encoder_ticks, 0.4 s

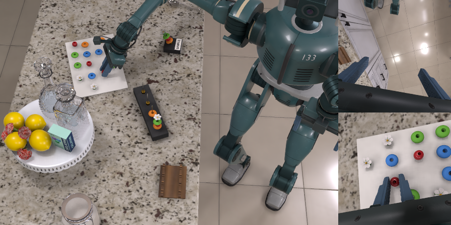R joints 103 104 -106 105 -114 65 45, 375 -612 24, 39 -31 -87, -62 -78 0, 20. L joints 135 35 -98 77 -56 115 -133, 434 207 353, 0 0 -100, 0 100 0, 110. Torso joints 377. Base. Camera 1266 259 1526, -48 -31 -83, -55 84 0
3224,3235,837,3241,746,2790,2556,20,3587,2445,928,2923,1405,3356,533,110,377,0,0,2048

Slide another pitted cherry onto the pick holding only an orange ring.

3235,3234,891,3243,769,2849,2532,12,3587,2445,928,2923,1405,3356,533,110,377,0,0,2048
